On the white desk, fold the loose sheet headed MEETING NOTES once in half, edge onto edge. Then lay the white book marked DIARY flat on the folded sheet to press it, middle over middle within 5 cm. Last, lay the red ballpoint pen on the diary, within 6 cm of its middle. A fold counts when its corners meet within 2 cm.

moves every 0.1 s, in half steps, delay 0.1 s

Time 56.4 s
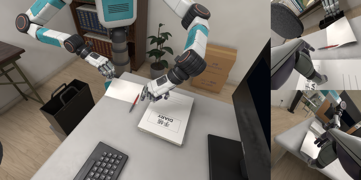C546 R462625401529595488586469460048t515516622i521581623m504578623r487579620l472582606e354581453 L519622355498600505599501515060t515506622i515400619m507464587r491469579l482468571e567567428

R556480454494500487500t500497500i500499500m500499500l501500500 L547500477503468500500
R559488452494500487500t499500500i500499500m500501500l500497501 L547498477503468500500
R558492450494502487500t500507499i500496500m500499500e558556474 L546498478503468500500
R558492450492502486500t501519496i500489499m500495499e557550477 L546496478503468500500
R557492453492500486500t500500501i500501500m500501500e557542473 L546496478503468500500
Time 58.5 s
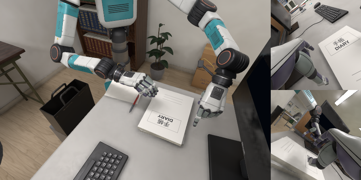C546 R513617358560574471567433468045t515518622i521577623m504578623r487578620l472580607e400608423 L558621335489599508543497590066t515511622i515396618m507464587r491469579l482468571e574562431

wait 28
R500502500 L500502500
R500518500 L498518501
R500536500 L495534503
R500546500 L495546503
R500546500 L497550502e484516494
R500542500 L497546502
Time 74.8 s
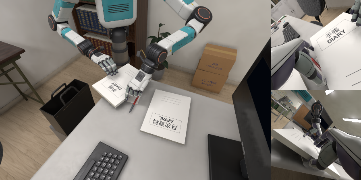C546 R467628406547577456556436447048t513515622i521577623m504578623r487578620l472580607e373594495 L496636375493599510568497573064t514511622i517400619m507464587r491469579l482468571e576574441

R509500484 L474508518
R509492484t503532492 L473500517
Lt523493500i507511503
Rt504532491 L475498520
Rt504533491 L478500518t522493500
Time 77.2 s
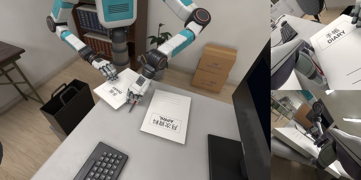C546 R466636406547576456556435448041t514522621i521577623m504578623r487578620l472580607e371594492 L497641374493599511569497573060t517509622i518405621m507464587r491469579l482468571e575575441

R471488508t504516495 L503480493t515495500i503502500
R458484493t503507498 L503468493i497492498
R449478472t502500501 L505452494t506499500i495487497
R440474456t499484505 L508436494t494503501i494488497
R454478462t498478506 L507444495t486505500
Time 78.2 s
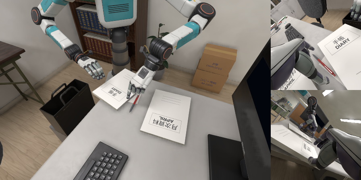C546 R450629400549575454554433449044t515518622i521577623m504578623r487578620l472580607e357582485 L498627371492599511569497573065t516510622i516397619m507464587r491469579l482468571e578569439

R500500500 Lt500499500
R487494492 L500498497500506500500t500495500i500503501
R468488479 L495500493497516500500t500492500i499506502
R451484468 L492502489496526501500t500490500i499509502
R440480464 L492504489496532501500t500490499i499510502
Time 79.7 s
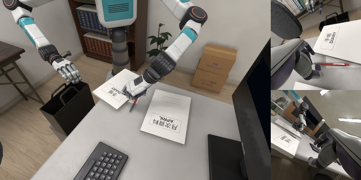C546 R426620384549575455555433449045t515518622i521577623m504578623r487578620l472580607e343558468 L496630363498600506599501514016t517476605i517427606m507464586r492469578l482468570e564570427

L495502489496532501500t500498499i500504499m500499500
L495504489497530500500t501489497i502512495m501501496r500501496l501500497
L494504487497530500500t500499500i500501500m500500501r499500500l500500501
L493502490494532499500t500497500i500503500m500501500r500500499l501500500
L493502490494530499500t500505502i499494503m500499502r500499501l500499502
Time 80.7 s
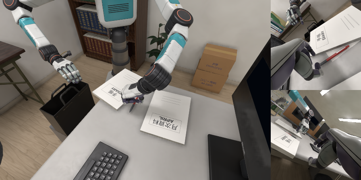C546 R426620384549575455555433449045t515518622i521577623m504578623r487578620l472580607e343558467 L493632358500600500593500464011t517473604i518431605m506463587r491468578l482467570e546568418

L499500498
R498500501 L497498500
L498498501
L503510498499500498500
R503498500 L507528495499502498500
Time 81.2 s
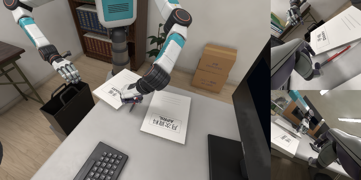C546 R426621384549575454554433449045t515518622i521577623m504578623r487578620l472580607e343558468 L492632358500600500593500463011t518473604i518431605m506463587r491468578l482467570e544568417

L505536497
R500498500 L505536497500502500500
L503532498
R498500501 L500528500
L498524501
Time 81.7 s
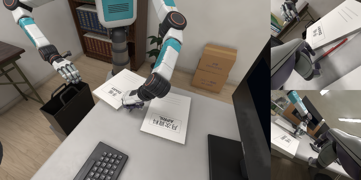C546 R426620384549575455555433449045t515518622i521577623m504578623r487578620l472580607e343559468 L494641357500600500592500462011t518473604i518431605m506463587r491468578l482467570e539571417

L500520500
L500514500
hold
hold
R502500499 Lt500498500i500501501
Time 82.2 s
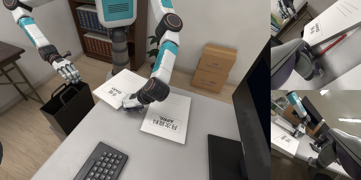C546 R426621384549575455555433449045t515518622i521577623m504578623r487578620l472580607e343558468 L494645357500600500592500462011t518473604i518432605m506463587r491468578l482467570e535573417

Lt500495500i500504500
L503502500
Li500504500
Lt500498500i501504500
Li501504500
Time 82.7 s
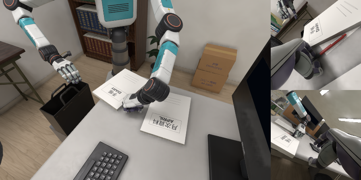C546 R426621384549575455555433449045t515518622i521577623m504578623r487578620l472580607e343559468 L494645357500600500592500462004t518468604i518436604m506463587r491468578l482467570e535573417

Lt500498500i501504500
Lt500497500i500504500
Lt500497500i500504499
Lt500497500i500504499
Lt500499500i500501500
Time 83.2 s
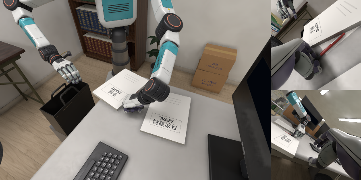C546 R426621384549575455555433449045t515518622i521577623m504578623r487578620l472580607e343559467 L494645357500600500592500462000t517465604i519442604m506463587r491468578l482467570e535573417

Lt500499499i500502499m500501499r500501499l501500500
Lt501498498i501503498m500502496r500501496l501501497
Lm500502496l501501496
Lt500497498i501505498m500502496r500501496
L498498501m500502496r500501496l501501496
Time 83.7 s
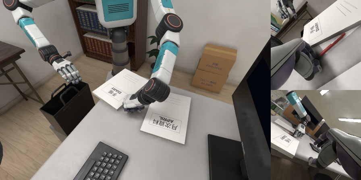C546 R426621384549575455555433449045t515518622i521577623m504578623r487578620l472580607e343559467 L494645356500600500592500462000t518464603i519443603m506465583r492469575l482468567e535573416

Lm500501496r500501496
L498496504r500501496
L500492503t500498499m500500497r500501496l501500499
L504478499e520488498
R502498499 L503446498t500495498i501505497m500500497r500500497l501500498e535474495
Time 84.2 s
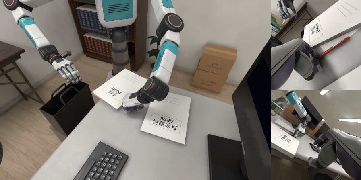C546 R426621384549575455555433449045t515518622i521577623m504578623r487578620l472580607e343559468 L494643356500600500592500462000t518463604i519444603m506467578r492471570l483469563e538572416

L499424506500498500500t500494497i501506497m500501496r500500496l501500498
L487432526500488500500m500501496l501500497
L473454546500478500500t500493496i501506496m500501496r500500496l501500497
L466478560501472502500m500500497r500500496
L463492565501470502500m500500497r500500496
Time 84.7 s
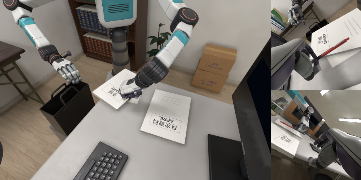C546 R426620384549575455555433449045t515518622i521577623m504578623r487578620l472580607e343559468 L490629364501600499596499473000t518462604i519445603m507468572r492471566l483469558e552568420

R500500500 L464498567501468502500e553506534
L465504566501468502500
L470522555501474502500
L477540543501480502500
L489548522
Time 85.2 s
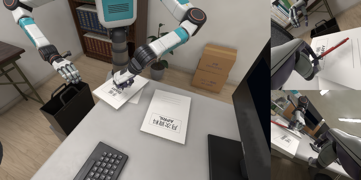C546 R426621384549575455555433449045t515518622i521577623m504578623r487578620l472580607e343559468 L481632380500600500600500501000t518462604i519445603m507467570r493471564l483469557e565572429

L497546507
L498532501
L500518500
hold
hold
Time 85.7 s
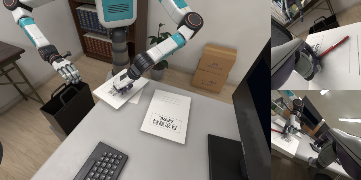C546 R426621384549575455555433449045t515518622i521577623m504578623r487578620l472580607e343559468 L480641382500600500600500503000t517462604i519445603m507467570r493471564l483469557e564577432

Lt501494496i501506497l500499500
Lt500497499i500503499r500500499l500499500
Lt500501500i500499500r500500501l500500501
Lr500500501l500501500
Lt500501500i500499500
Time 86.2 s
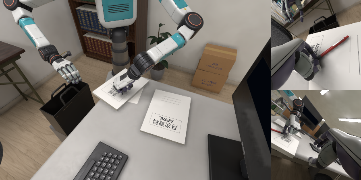C546 R426621384549575455555433449045t515518622i521577623m504578623r487578620l472580607e343559468 L480641382500600500600500503000t518463604i519444603m507467570r493471565l483469557e564577432

Lt500501500i500499500r500500499
Lt500502500i500499500
Lt499506500i499494501m500500502r500500501l501500502
L499500506t500509501i498489502m500500506r499499505l501501505
L498500501t499510500i498488502m500500509r499499506l500499507
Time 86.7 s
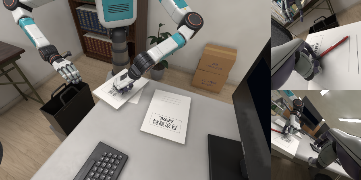C546 R426620384549575455555433449045t515518622i521577623m504578623r487578620l472580607e343559467 L480641382500600500600500503000t517467604i519439604m507467571r493471565l483470558e564577432

Lt500507500m500498510l500499506
Lt500503500i499494501m500498506r500500506l499498508
L498500501m500499504r500500505
L500488500i499497501m500499503r500499504l500499506
L502468499500498500500m500499503r499499502l500499502
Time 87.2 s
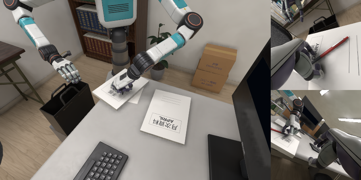C546 R426620384549575454554433449045t515518622i521577623m504578623r487578620l472580607e343558468 L480641382500600500600500503013t517476604i517429605m507466582r492470575l482469568e564577432

L502446499i500501500m500499503r499499502l501499502
R500498503 L503428498m500499503e516462489
L513424491m499499502e519456489
L528430481
R500500500 L537438469i500501500
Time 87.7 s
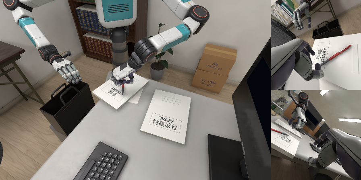C546 R426620384549575455555433449045t515518622i521577623m504578623r487578620l472580607e343558468 L482624380500600500600500504014t517476604i517429606m506465586r491469578l482468570e568569430

L546446461m500499500
L545456463
L537466472
L522478482
hold
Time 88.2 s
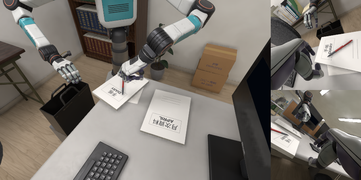C546 R426620384549575455555433449045t515518622i521577623m504578623r487578620l472580607e343559468 L493611372500600500600500504014t517475604i517429606m506464586r491469578l482468570e571562429

hold
hold
hold
hold
hold
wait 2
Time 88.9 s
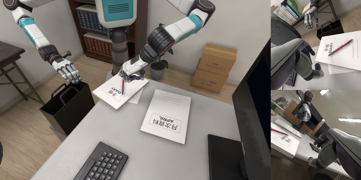C546 R426620384549575455555433449045t515518622i521577623m504578623r487578620l472580607e343559468 L494611371500600500600500504014t517475604i517429606m506464586r491469578l482468570e571562429

hold
hold
hold
hold
R500500500
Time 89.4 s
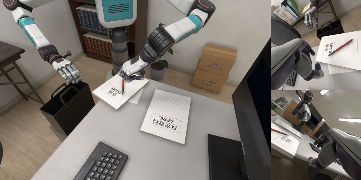C546 R426621384549575455555433449045t515518622i521577623m504578623r487578620l472580607e343559468 L494611371500600500600500504014t517475604i517429606m506464586r491469578l482468570e571562429

hold
L502500499
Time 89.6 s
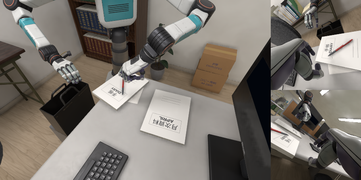C546 R426621384549575455555433449045t515518622i521577623m504578623r487578620l472580607e343559468 L494611371500600500600500504014t517475604i517429606m506464586r491469578l482468570e571562429

hold
R501498502
R500498503 L498498504
R498498504
hold
R502500499
R503500498
L501498502
hold
hold
hold
hold
hold
hold
hold
hold
hold
hold
hold
hold
hold
hold
hold
hold
hold
hold
hold
hold
R498498501
hold
hold
L500498503
hold
hold
hold
R498500501 L497498500
hold
L502500499
R503498500
hold
hold
R500500500
hold
R500500500
hold
hold
hold
hold
hold
hold
hold
hold
hold
hold
hold
hold
hold
hold
hold
hold
hold
hold
hold
L500498500
hold
R500498500
hold
L501500502
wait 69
done
